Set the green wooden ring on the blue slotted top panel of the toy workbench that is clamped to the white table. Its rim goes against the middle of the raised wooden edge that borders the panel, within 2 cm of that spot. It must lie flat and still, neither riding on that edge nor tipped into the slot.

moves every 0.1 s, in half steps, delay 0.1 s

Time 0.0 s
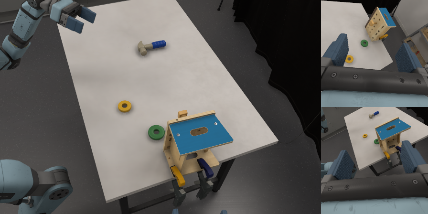C551 R525657303495519598600510503094e459715226 L443653460590530470478472406094e342719485

hold
L507510496
L519526488
L534546478501502501500
L549564470506506503500
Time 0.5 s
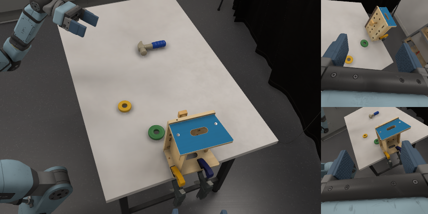C551 R525657303495519598600510503094e459715226 L446657458590531470478472406094e342720484

L557576464508510503500
L559580463510510504500
L559580463511512506500
L560580462514514506500
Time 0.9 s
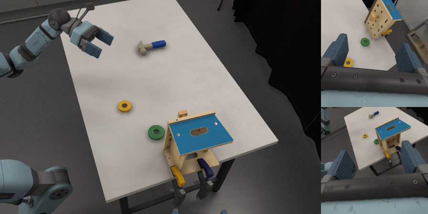C551 R525657303495519598600510503094e459715226 L458673450587536466472477407094e346725479

L560582462514514506500e532516478
L559582463514514506500e534516478
L557582462515516507500e536510482
L557582462515516507500e539508482
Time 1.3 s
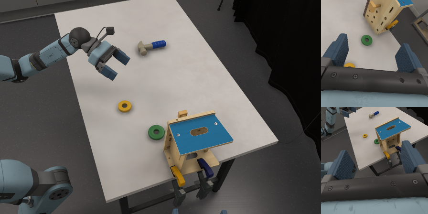C551 R525657303495519598600510503094e459715226 L471691442581543461463486408094e352729474

L557582464514514506500
L557582464514514506500
L556584466514514506500
L556584466513514507500
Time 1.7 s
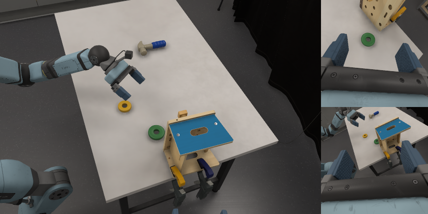C551 R525657303495519598600510503094e459715226 L484710433574552457453494412094e361730470

L553586469513512507500
L552588470511510506500
L546584473508508503500e535512467
L540578475506506503500e526514467
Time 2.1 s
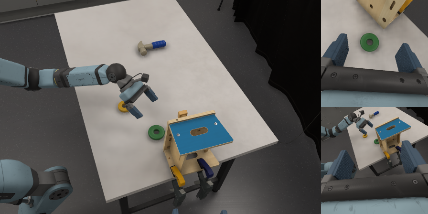C551 R525657303495519598600510503094e459715226 L496729426567559455445499416094e370731466

L527562482
L517542489
L507522496501500499500
L503508497
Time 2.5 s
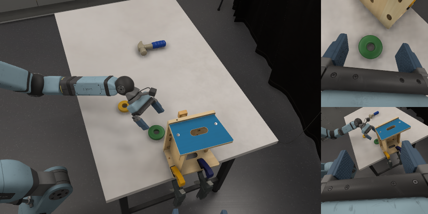C551 R525657303495519598600510503094e459715226 L501741423566561455444500417094e374734460

hold
hold
L500502500
L506518497
L511536495499500501500
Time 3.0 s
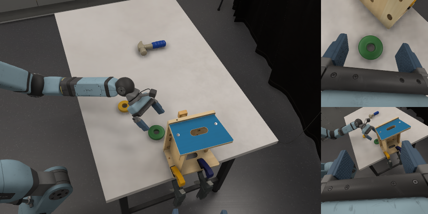C551 R525657303495519598600510503094e459715226 L502742423566560455444500417094e374734459

L514548492
L516550490
L514546492
L511538492
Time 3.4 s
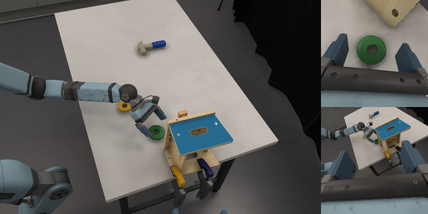C551 R525657303495519598599510503094e459715226 L505751421565561455443500418094e376735456

L509526495
L504516496
L501508499
hold
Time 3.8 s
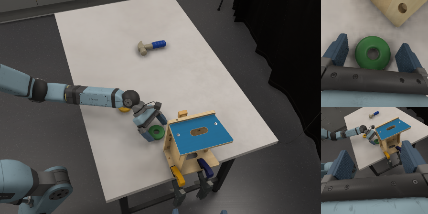C551 R525657303495519598600510503094e459715226 L507758420566561455443500418094e377736454

hold
L500500500500500500466
hold
hold
hold
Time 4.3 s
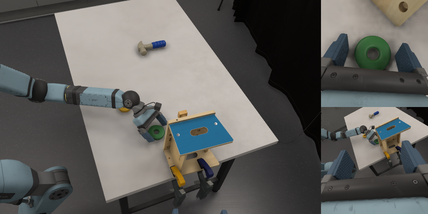C551 R525657303495519598600510503094e459715226 L507758420566561455443500418081e377736454

hold
hold
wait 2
L500484500
L500466500
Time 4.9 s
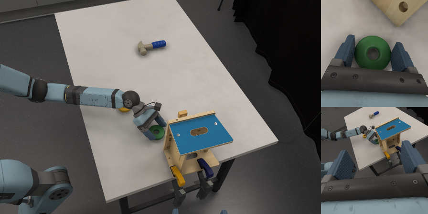C551 R525657303495519598600510503094e459715226 L507758420565561455443499418070e377736454

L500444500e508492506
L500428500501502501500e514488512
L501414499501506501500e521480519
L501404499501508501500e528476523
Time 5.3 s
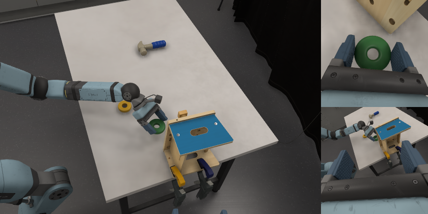C551 R525657303495519598600510503094e459715226 L507744419565561455443500418070e379734456

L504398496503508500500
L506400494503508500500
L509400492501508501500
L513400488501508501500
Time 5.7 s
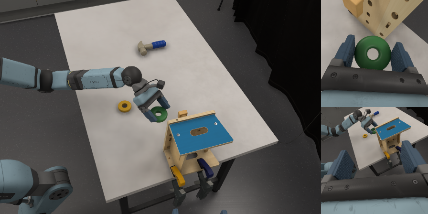C551 R525657303495519598599510503094e459715226 L508722419562562452438501422070e386728461

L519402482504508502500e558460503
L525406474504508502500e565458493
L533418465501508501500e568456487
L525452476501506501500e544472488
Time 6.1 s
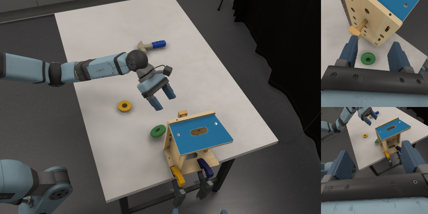C551 R525657303495519598600510503094e459715226 L512701414558564450433502426060e399719462

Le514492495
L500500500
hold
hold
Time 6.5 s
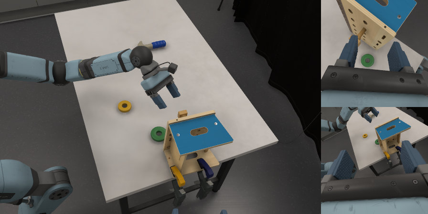C551 R525657303496519598600510503094e459715226 L514697412557565449432502427060e404716461

L494516506500498500534
L486536511499496499500
L478558518499494499500
L474574522497492497500
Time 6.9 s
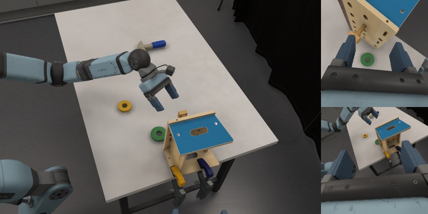C551 R525657303495519598600510503094e459715226 L512702413558564450433502426079e401718461

L473588523496488498500
L474592525496488498500e434546492
L477592522496488498500
L481592518496488498500
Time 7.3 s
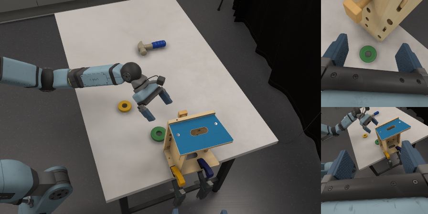C551 R525657303495519598600510503094e459715226 L507721419563562453440501420094e388727461

L486584514497490497500
L491572508
L498552504500498500500
L501532501
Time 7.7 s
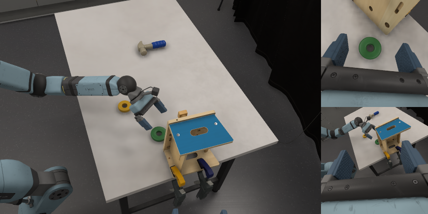C551 R525657303495519598600510503094e459715226 L504739421566560456444500417094e378733459

L500516500
hold
hold
L507518496
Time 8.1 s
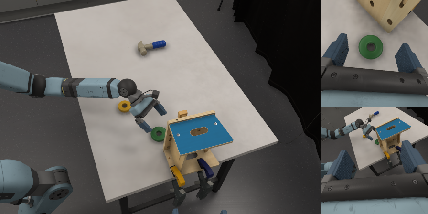C551 R525657303495519598600510503094e459715226 L504742421566560456445500417094e377734458

L513536490
L517548489
L517550489
L513546490
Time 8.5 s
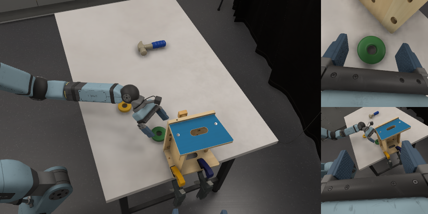C551 R525657303495519598600510503094e459715226 L507750419566560456445500417094e378735456

L511538492e505510479
L509526495
L506516497
L503506497
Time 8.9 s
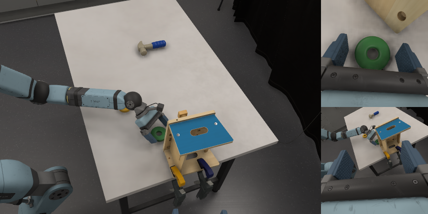C551 R525657303495519598599510503094e459715226 L509757418566560456445500417094e380736452

hold
L500500500
L500500500500500500466
hold
hold
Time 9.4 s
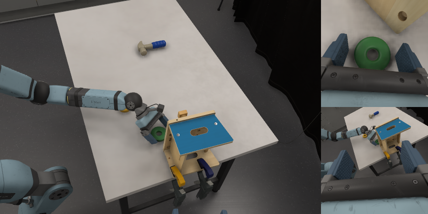C551 R525657303495519598600510503094e459715226 L510758417566560456445500417094e380736451

hold
hold
hold
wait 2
L499486501
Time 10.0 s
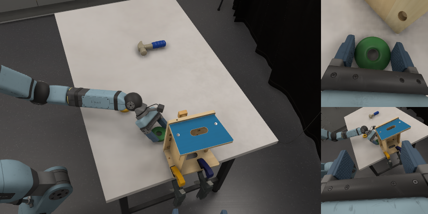C551 R525657303495519598600510503094e459715226 L510758417566560456445500417070e380736451

L497466503
L496444504
L493428504
L493414504501504501500
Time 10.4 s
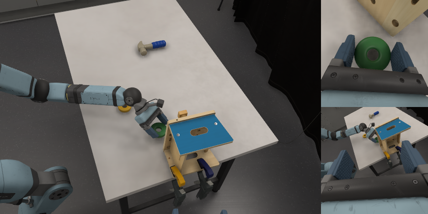C551 R525657303495519598600510503094e459715226 L509749418567560456445500417070e380735453

L494402503501506501500
L497398500503508500500e526474522
L499398499503508500500e531472518
L503398494501508501500e541468516
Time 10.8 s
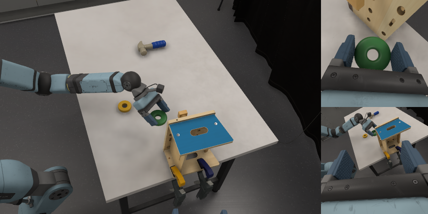C551 R525657303495519598600510503094e459715226 L508727418564561454441501419070e384730459

L509398489501510501500e549462514
L516402482504510502500e558458508
L523406475504510502500e565454501
L536414465501510501500e572454489
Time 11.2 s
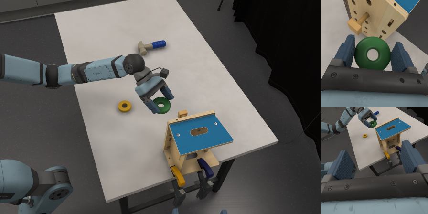C551 R525657303495519598600510503094e459715226 L510705415560563451436502424070e394722462

L548422457501510501500e577452476
L558442447503508500500
L565458438503508500500
L571480432503508500500
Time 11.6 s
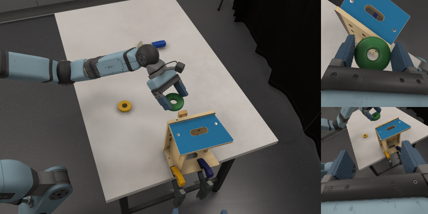C551 R525657303495519598600510503094e459715226 L521690405556565448430503429070e411712457

L572498434503506500500
L565514441
L553524449500502500500e535484447
L538524464e524492458
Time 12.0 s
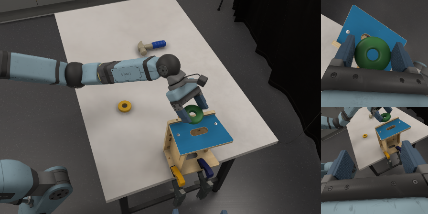C551 R525657303495519598599510503094e459715226 L536690391553566446427503432070e425703446

L523520478e512498475
L510512490
hold
hold
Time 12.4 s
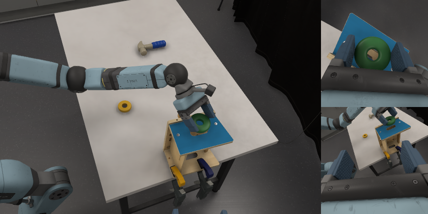C551 R525657303495519598599510503094e459715226 L541694387553566446427503432070e428702440

hold
L501500501
R500500500 L501502501
L499514501
L497530503501502501500
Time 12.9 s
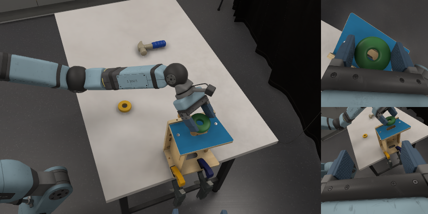C551 R525657303495519598600510503094e459715226 L541694387553566446427503432070e428702440

L497534506
L498532507
L497526508
L497518508
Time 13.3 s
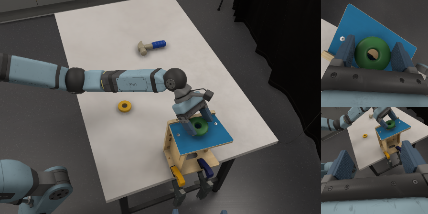C551 R525657303495519598600510503094e459715226 L540701388552566446426503433070e426704440

L497510508
L497504508
L498502507
hold
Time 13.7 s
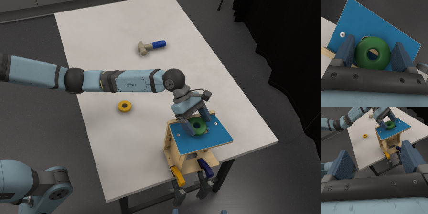C551 R525657303495519598600510503094e459715226 L540703390552566446426503433070e425705441

hold
L500500500500500500500
hold
hold
hold
L500500500500500500514
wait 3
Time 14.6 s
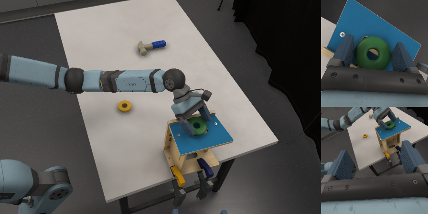C551 R525657303495519598600510503094e459715226 L540703390552566446426503433084e425706441

L499494501
L496478507
L491456514
L484432521
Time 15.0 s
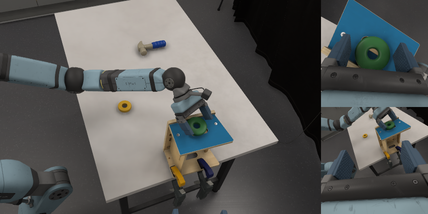C551 R525657303495519598599510503094e459715226 L539701391552566446426503433084e425705442

L478422524500500500510
L474426525
L477440525e500486520
L484458521
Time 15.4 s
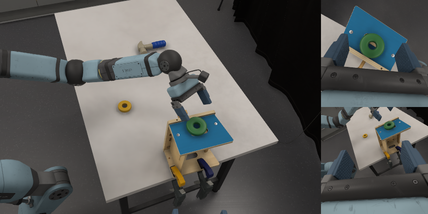C551 R525657303495519598600510503094e459715226 L535686396552566446426503433094e425700448

L490478513
hold
L499498501
hold
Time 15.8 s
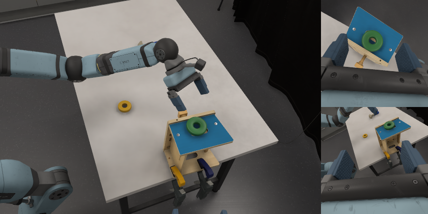C551 R525657303495519598600510503094e459715226 L532679399552566446426503433094e425699450

hold
hold
hold
hold
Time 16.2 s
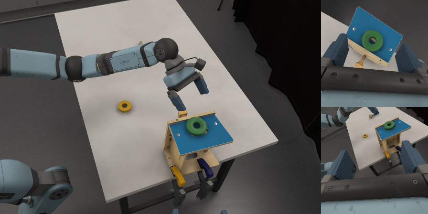C551 R525657303495519598600510503094e459715226 L532679399552566446426503433094e425699450

hold
hold
hold
hold
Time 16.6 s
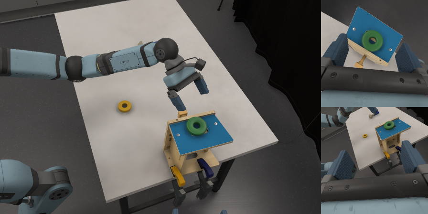C551 R525657303495519598600510503094e459715226 L532679399552566446426503433094e425699450

done
